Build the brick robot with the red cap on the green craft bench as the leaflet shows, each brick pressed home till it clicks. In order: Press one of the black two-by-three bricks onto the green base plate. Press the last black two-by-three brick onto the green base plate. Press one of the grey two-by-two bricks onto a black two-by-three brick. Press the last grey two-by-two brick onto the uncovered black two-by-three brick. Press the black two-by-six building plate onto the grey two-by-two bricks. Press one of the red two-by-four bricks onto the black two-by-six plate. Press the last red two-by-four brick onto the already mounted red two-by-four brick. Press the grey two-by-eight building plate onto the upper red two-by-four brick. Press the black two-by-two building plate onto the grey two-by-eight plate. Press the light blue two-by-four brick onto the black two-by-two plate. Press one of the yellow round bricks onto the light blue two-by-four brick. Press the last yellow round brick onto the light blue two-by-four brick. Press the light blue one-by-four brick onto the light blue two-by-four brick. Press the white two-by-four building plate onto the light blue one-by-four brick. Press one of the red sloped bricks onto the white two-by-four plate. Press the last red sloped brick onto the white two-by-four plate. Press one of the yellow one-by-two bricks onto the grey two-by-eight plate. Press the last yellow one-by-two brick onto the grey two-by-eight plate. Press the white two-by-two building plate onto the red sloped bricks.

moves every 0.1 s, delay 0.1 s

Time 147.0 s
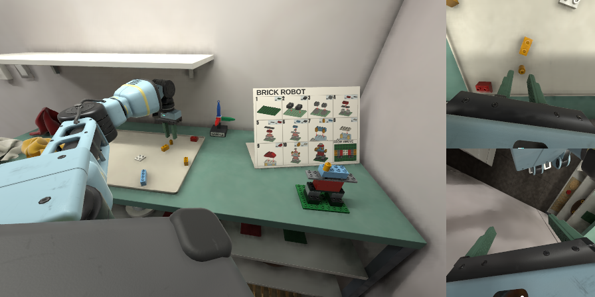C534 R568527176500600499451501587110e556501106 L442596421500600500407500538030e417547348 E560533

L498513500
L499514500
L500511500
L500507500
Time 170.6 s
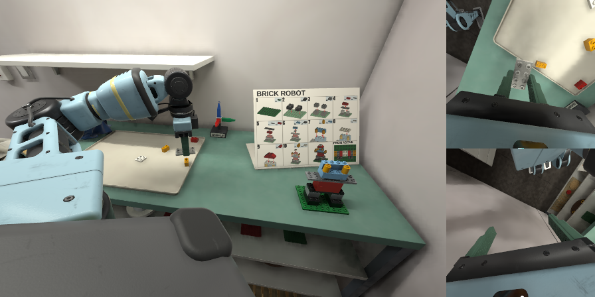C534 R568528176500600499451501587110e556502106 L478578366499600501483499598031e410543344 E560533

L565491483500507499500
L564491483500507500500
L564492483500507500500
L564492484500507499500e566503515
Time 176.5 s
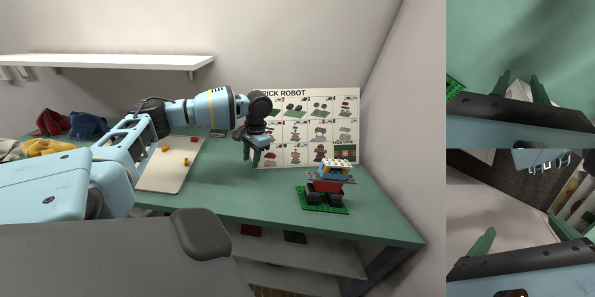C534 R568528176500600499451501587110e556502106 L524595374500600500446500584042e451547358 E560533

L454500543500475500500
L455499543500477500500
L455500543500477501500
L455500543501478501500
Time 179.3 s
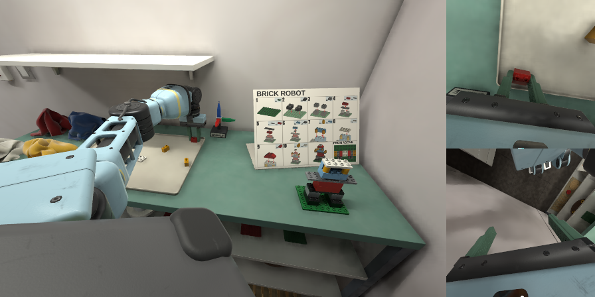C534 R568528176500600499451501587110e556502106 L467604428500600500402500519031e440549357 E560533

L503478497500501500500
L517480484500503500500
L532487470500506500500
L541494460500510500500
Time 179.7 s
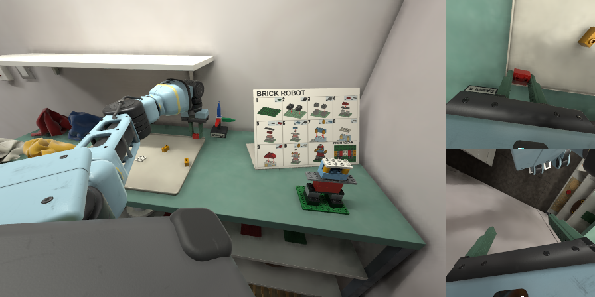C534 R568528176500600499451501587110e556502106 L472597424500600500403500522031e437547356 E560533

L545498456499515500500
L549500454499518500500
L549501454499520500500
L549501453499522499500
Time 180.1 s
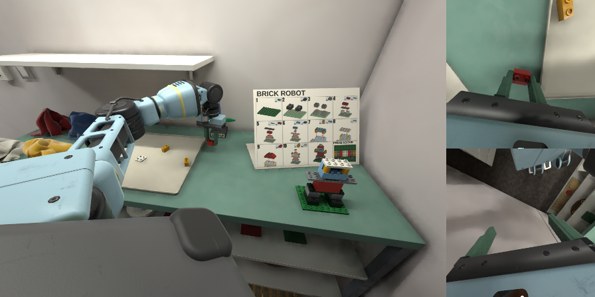C534 R568528176500600499451501587110e556502106 L492595405499600501410499544031e433547355 E560533

L549501453499525499500
L548501454499525500500e522497506
L548500455499526500500e526498505
L549499455499526500500e531500505
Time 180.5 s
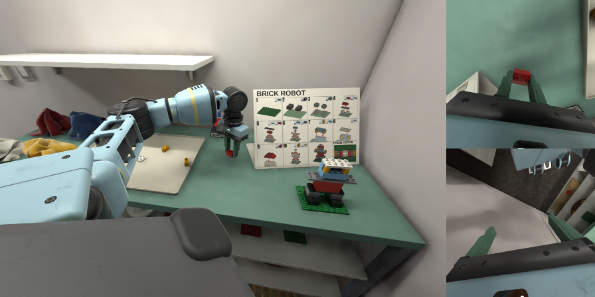C534 R568528176500600499451501587110e556502106 L513595385500600501431499573031e440547357 E560533

L548499455499526500500e534501504
L546486460499526500500e539496503
L543471466499525500500
L540458472500524500500
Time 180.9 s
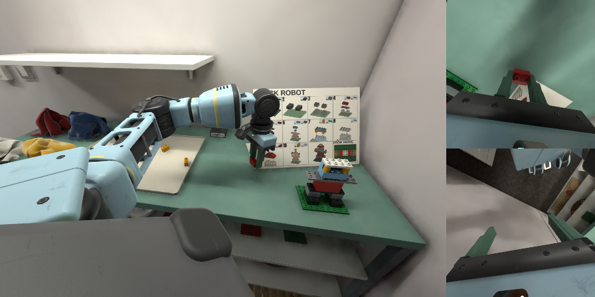C534 R568528176500600499451501587110e556502106 L535588365499600500469500595031e459545358 E560533

L537451478500523499500
L536449480499521500500
L537452479500518500500e543472488
L545465475500516500500e546466483
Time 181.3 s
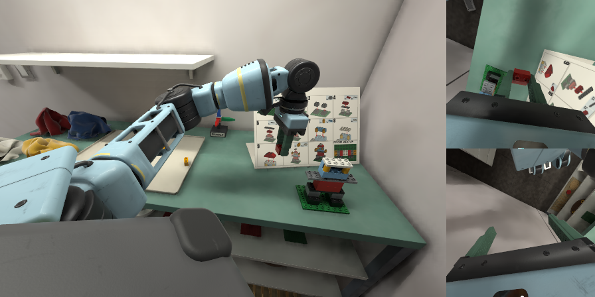C534 R568527176500600499451501587110e556501106 L549570357500600499497501600031e473539356 E560533

L551480472500513500500e548476479
L552492471500508500500e550487476
L549500472e547493474
L539502478e535498478
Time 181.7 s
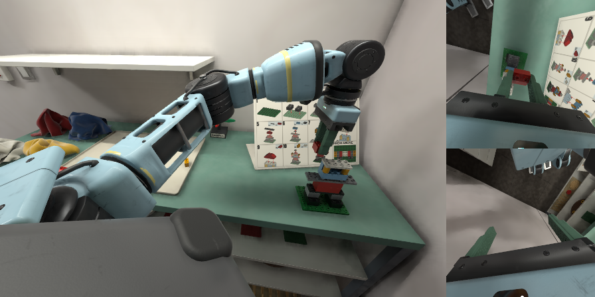C534 R568529176500600499451501587110e556502106 L570563345499600499513501599031e494530348 E560533

L529502483
L517506490500500499500
L507510496
L502506500
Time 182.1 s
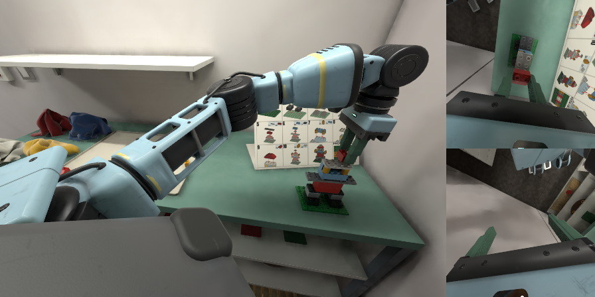C534 R568529176500600499451501587110e556502106 L581565338499600500514500599031e506530340 E560533

hold
hold
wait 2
L500501500
L500502500500501500500
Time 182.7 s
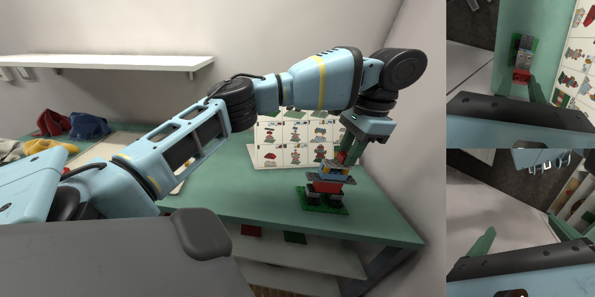C534 R568529176500600499451501587110e556502106 L581566338500600500513500599031e507531340 E560533

L500503500
L500504500
L500504500
L500503500
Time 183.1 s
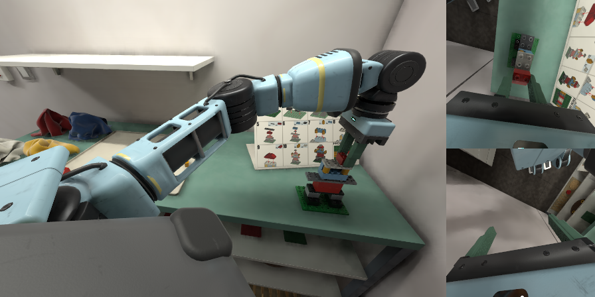C534 R568529176500600499451501587110e556502106 L581567338500600500514500599031e506531340 E560533

L500507500
L500510500
L500510500
L500507500
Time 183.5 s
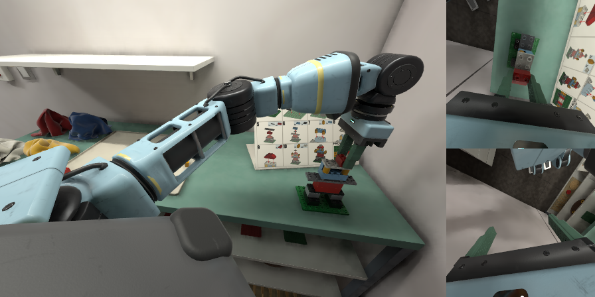C534 R568529176500600499451501587110e557502106 L582568339500600500514500599031e506532341 E560533

L500504500
L500501500
L500500500
hold
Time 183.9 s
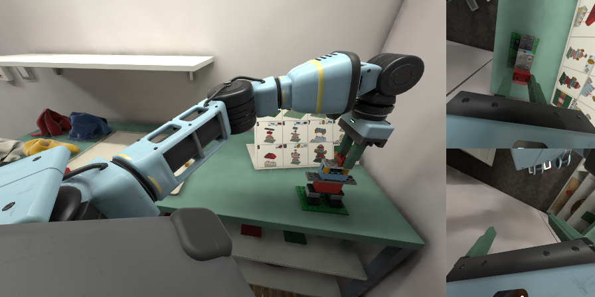C534 R568529176500600499451501587110e556502106 L581568338500600500514500599031e506532340 E560533

hold
L500500499500500500514
L500500499500500500509
L500500500
hold
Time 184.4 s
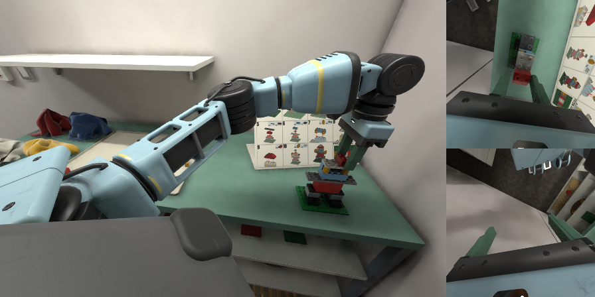C534 R568529176500600499451501587110e556502106 L581568338500600500514500599040e506532340 E560533

L500494501
L499483500
L486479501
L463486505500498500500e466494521
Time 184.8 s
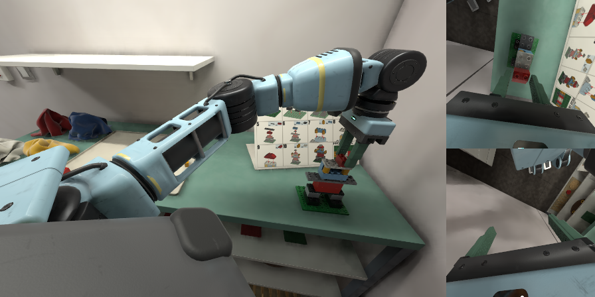C534 R568529176500600499451501587110e556502106 L581564338500600500514500599040e505530341 E560533

L445496509500495500500e447501531
L437504510500493500500e442505530
L437508509500492500506
L437510508499490501500
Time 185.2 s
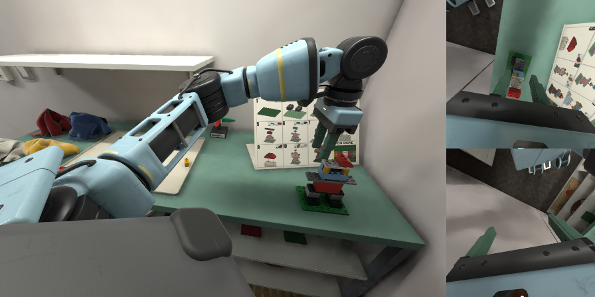C534 R568528176500600499451501587110e556502106 L561562341501600501508499600040e487530350 E560533

L436508508499489501500
L435509509499488501500
L436509509500487500500
L436509508500487500500
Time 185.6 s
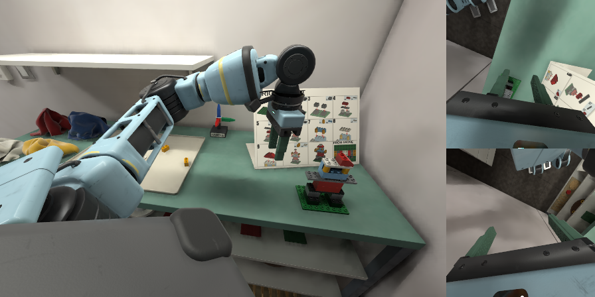C534 R568528176500600499451501587110e556502106 L534565345500600500492500600046e461535357 E560533

L436510508500486501500
L436510509499486501500
L436509509499485501500
L437509508500485501500
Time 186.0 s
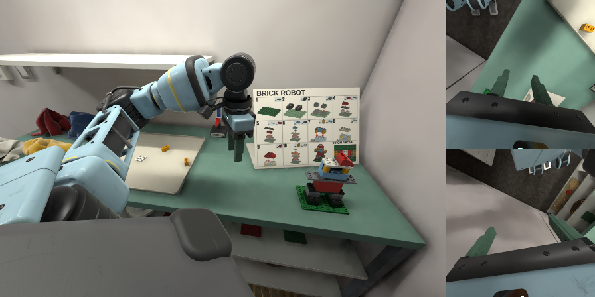C534 R568528176500600499451501587110e556502106 L503570350501600500470500595046e427543353 E560533

L437509508500485501500
L438509509499484501500
L437509509499484500500
Re501500500 L437509508500485500500e448500453
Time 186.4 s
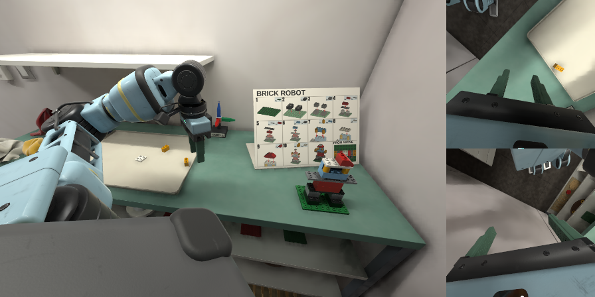C534 R568528176500600499451501587110e556502106 L479574353500600500451500587046e408548343 E560533

L437509508500484501500e449485446
L437508509500484501500e456471442
L437508509500485501500e466464442
L437508509501485501500e475471446
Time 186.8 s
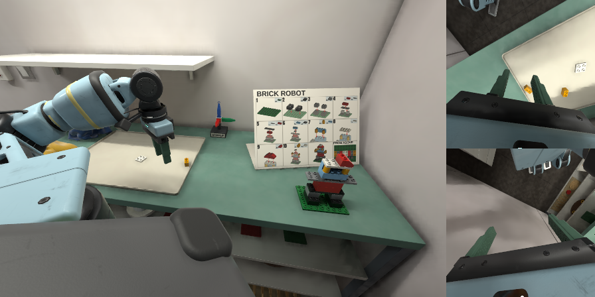C534 R568528176500600499451501587110e557502106 L448579357501600499430501571046e383539314 E560533

L438508509501485500500e482488455
L438509509500485500500e486500463
L437509509500486500500e490503469
L437509509500486501500e492503473
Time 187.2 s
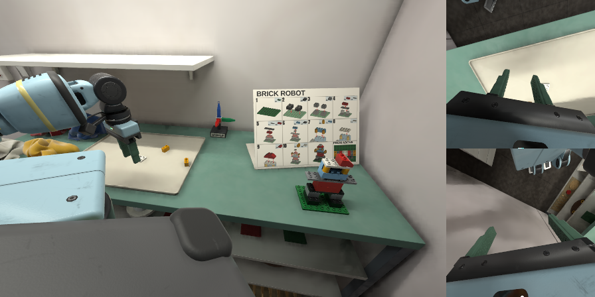C534 R568528176500600499451501587110e556502106 L425582361501600500417501556046e378536300 E560533

L438509509500487501500e495504481
L437509509500488500500e496505485
L437509509501488500500e498503492
L438509510501489501500e499504497
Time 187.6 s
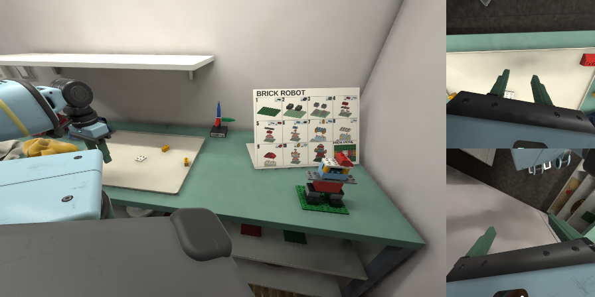C534 R568528176500600499451501587110e556502106 L397586365501600500408501539046e375538291 E560533

L438509510500490501500e500505504
L438509510500491501500
L442510509500493501500
L450509508500496501500
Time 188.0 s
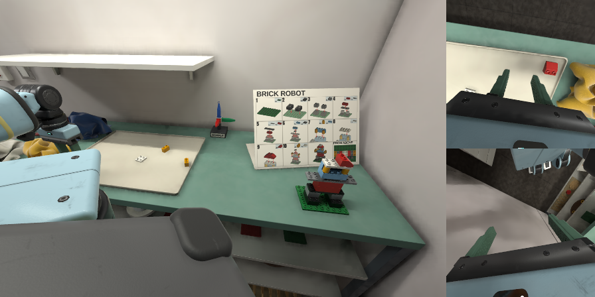C534 R568529176500600499451501587110e556502106 L370590369501600500403501524046e375540292 E560533

L465509506
L483510504
L495510503
L499509502
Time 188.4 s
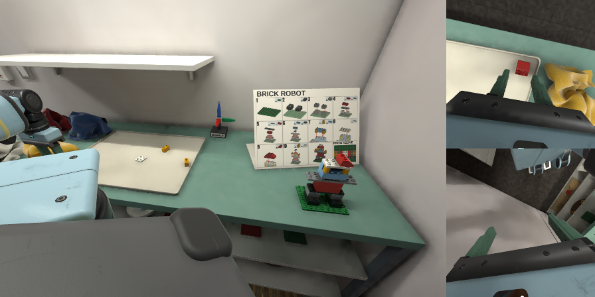C534 R568529176500600499451501587110e557502106 L354594370501600500402501520046e376542297 E560533

L500507501
hold
hold
hold
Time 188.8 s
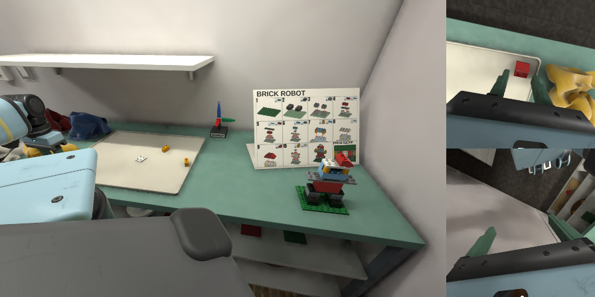C534 R568529176500600499451501587110e557502106 L354597371500600500402500521046e376543297 E560533

hold
hold
L500506501
L499512501
L499513501
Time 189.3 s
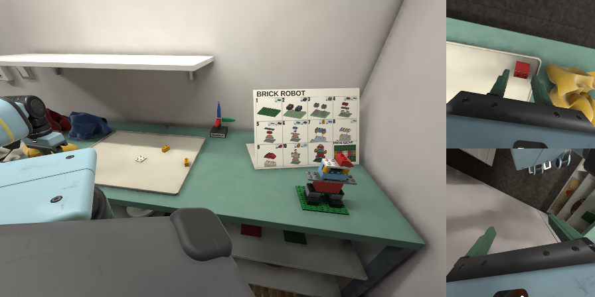C534 R568529176500600499451501587110e556502106 L354599371500600500402500521046e376543297 E560533

L499510501
L500506500
L500503500500500500460
L500501500500500500460
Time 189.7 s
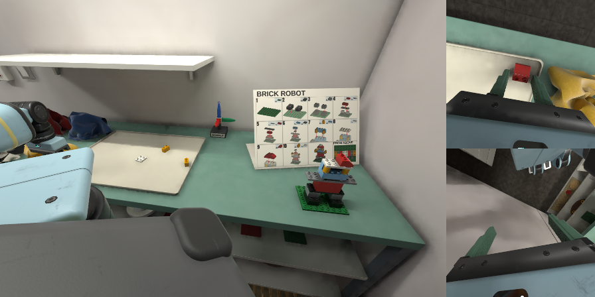C534 R568529176500600499451501587110e557502106 L353603371500600500402500521046e377545298 E560533

L500500500500500500460
L500500500500500500469
L500498500
L500488500
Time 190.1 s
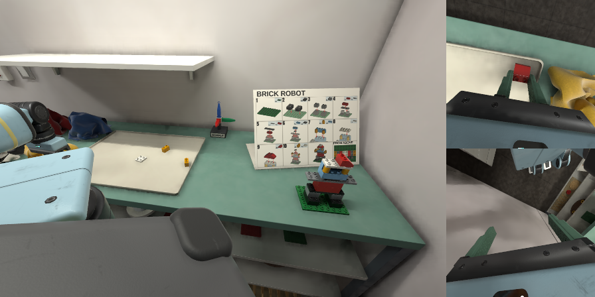C534 R568529176500600499451501587110e557502106 L353602371500600500402500521031e377545298 E560533

L503477499
L518471497500501500500
L535471495500502500500
L551478493500505500500
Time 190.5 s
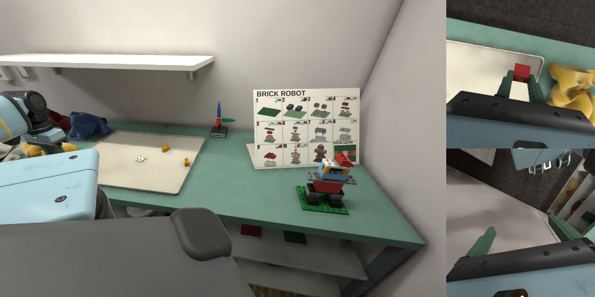C534 R568529176500600499451501587110e557502106 L359593371500600500402500522031e376541296 E560533

L560487491500507499500
L564491491500509499500e499498492
L565492491499510499500e500500498
L566492491499512499500
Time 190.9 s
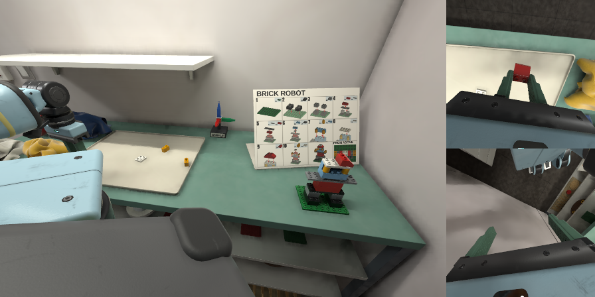C534 R568528176500600499451501587110e556502106 L387586366499600500406499534031e375537290 E560533

L565491491500513499500
L565492491500513499500
L565492491499514499500e505498521
L566492491499515499500e507500527
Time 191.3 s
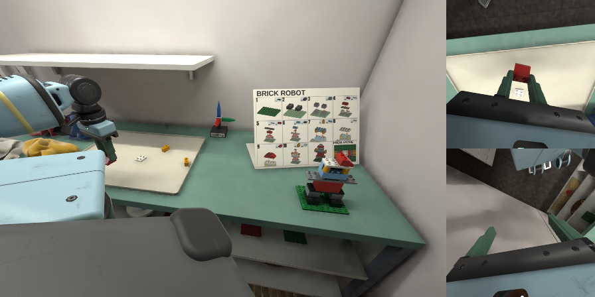C534 R568528176500600499451501587110e556502106 L415582362499600500414499552031e377535296 E560533

L566492491500515499500e510500532
L566492491500516499500e514498537
L564491491500516499500e520499543
L565491491499516500500e524501548
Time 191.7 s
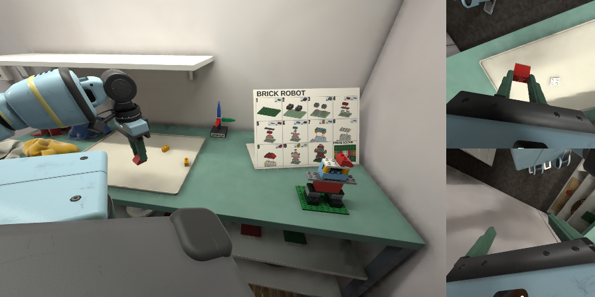C534 R568528176500600499451501587110e556502106 L440579359500600500427499568031e381535307 E560533

L564492492499516500500e531501551
L565492492500517499500e537505552
L565492491500517499500e544512553
L564491491500516499500
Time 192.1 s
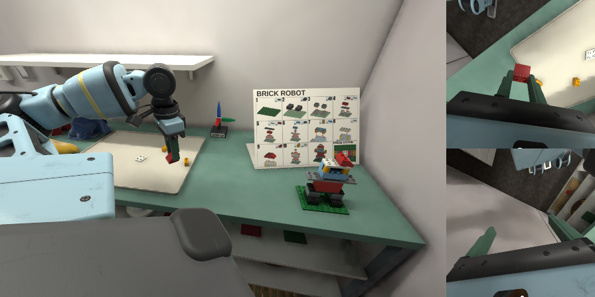C534 R568528176500600499451501587110e556502106 L467575355500600500446500584031e394536328 E560533

L564492491500516500500
L565492491500516500500
L565492492500516500500
L564491491500515499500e575516527
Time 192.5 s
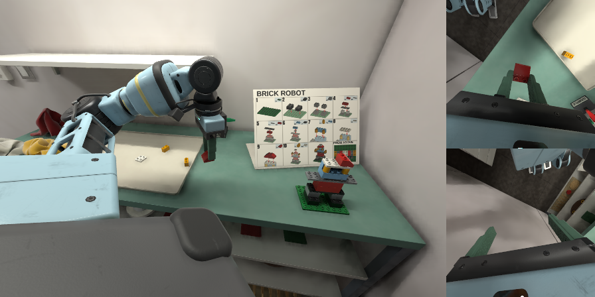C534 R568528176500600499451501587110e556502106 L495571351500600500467500594031e420544350 E560533

L564491490500515499500e570504518
L565492491500514500500e568492510
L564492491500513500500e563487504
Re500500500 L565492491500513499500e558479498
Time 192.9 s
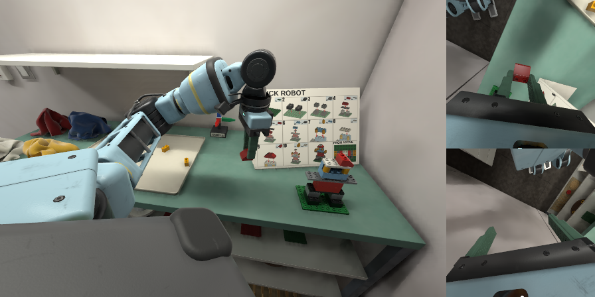C534 R568528176500600499451501587110e557502106 L523567347499600499488500599031e451547358 E560533

Re500501500 L565492491500512499500e554472493
L564491491500511499500e551465487
L563492492501510499500e551467482
L560493493501508499500e551480479
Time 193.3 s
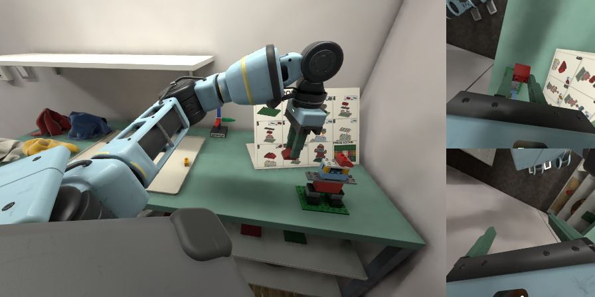C534 R568528176500600499451501587110e556502106 L554562342499600500508500600031e482531353 E560533

L554495493500506498500e549489478
L542499495500504499500
L529502497
L516506499500500499500
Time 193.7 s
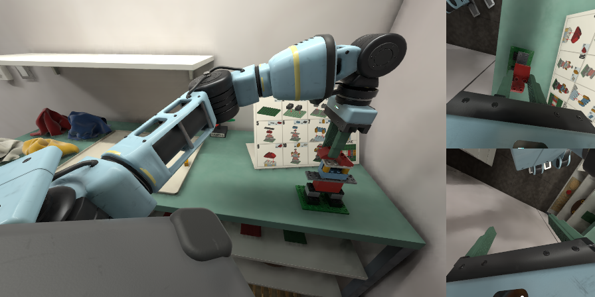C534 R568528176500600499451501587110e556502106 L571561339499600500514500599031e496528346 E560533

L506508500
L501506501
hold
hold
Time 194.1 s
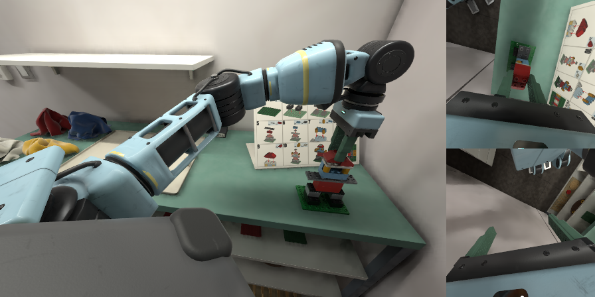C534 R568528176500600499451501587110e556502106 L574563339500600500514500599031e500529344 E560533

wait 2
L502502500
L504503500
L503503499
L501503500
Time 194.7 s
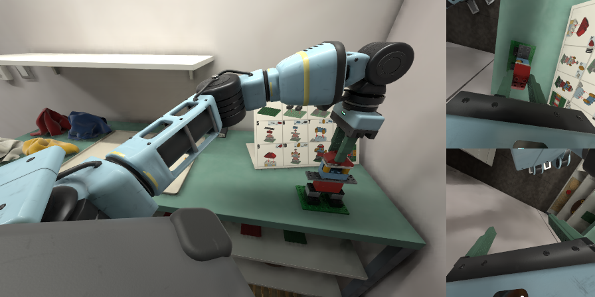C534 R568528176500600499451501587110e556502106 L575564339500600500514500599031e501530344 E560533

L500503500
L500504500
L500507500
L500511500
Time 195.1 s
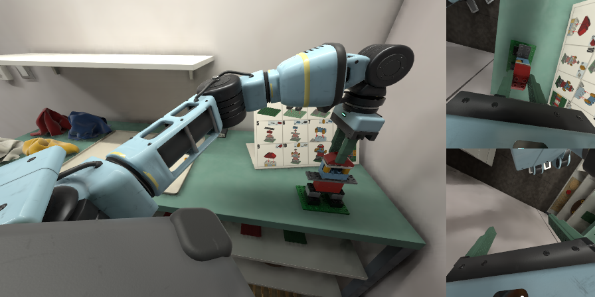C534 R568528176500600499451501587110e556502106 L575565339500600500514500599031e501530344 E560533

L500511500
L500508500
L500504500
L500501500
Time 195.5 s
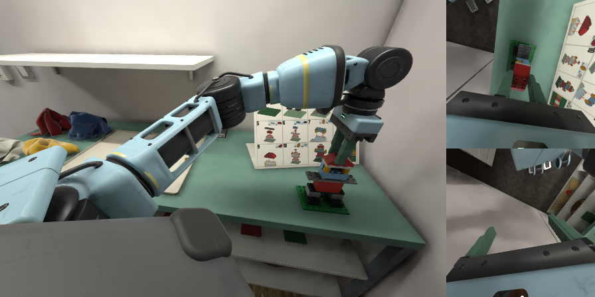C534 R568528176500600499451501587110e556502106 L575565339500600501513499599031e501531344 E560533

hold
hold
L500500500500500500514
L500500500500500500509
hold
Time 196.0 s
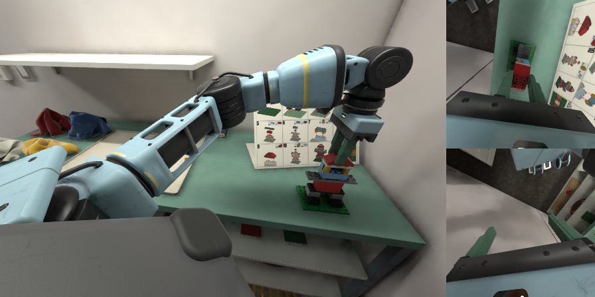C534 R568528176500600499451501587110e556502106 L575565339500600500513500599042e501531344 E560533

hold
L499499500
L497490501
L491483504
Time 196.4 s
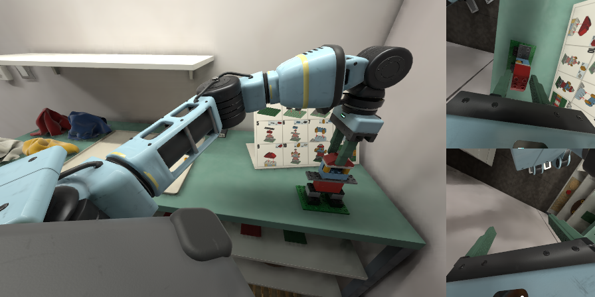C534 R568528176500600499451501587110e556502106 L575565339500600500513500599040e501531344 E560533

L472489512500499500500
L453501519499498500506e455503524
L443511523499497500500e443508526
L441516523500496500500
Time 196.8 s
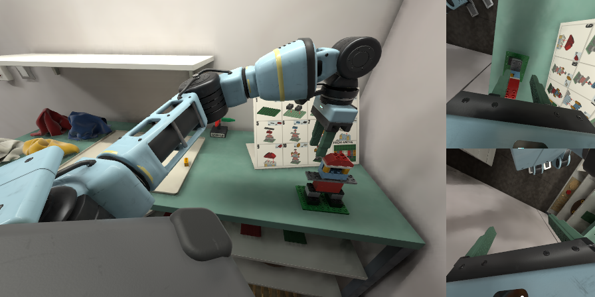C534 R568528176500600499451501587110e556502106 L561562345501600500512500599046e490530349 E560533

L443519522500495501500
L443518523499494501500
L442518523499494501500
L442518523500494501500
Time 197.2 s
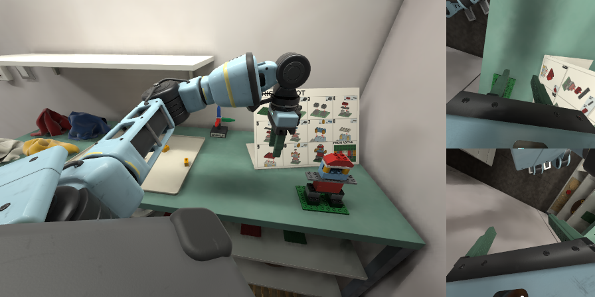C534 R568528176500600499451501587110e556502106 L533571356501600500503500600046e459538358 E560533

L443518523500494501500
L444518522500493500500
L443518522500493500500
L443518522500494500500
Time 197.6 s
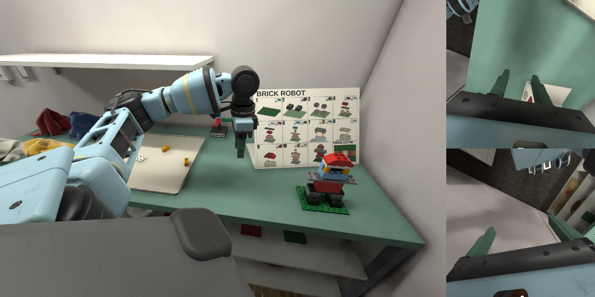C534 R568528176500600499451501587110e556502106 L508579366501600500493500600046e434544355 E560533

L443518522499495501500
L443518523500495501500
Re500500500 L443517523500495500500e458509478
L444517522500495500500
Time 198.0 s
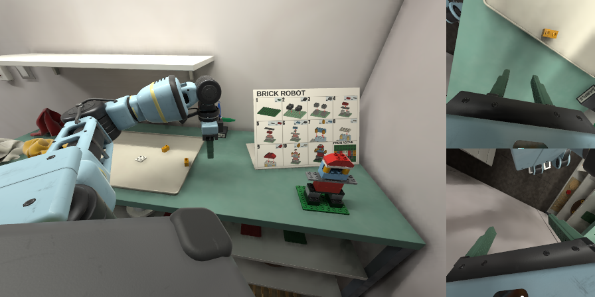C534 R568528176500600499451501587110e556502106 L487586375500600500486500599046e418546349 E560533

L451517520
L459516516500498501500
L475513510
L490511504
